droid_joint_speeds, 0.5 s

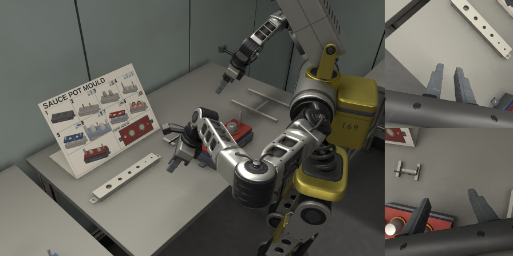R joints 114 58 -112 135 -110 73 79, 409 -195 196, 47 2 -88, 2 -100 -1, 65. L joints 117 75 -119 131 -113 73 72, 418 302 184, 46 10 -88, 21 -98 0, 20. Torso joints 469. Base. Camera 76 1055 944, 28 -75 -60, -94 -35 1

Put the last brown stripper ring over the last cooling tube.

[0.03, 0.08, 0.00, 0.00, 0.04, 0.00, -0.11, 0.41, 0.00, 0.00, 0.00, 0.00, 0.00, 0.00, 0.00, 0.82, 0.000, 0.000, 0.000, 0.000]
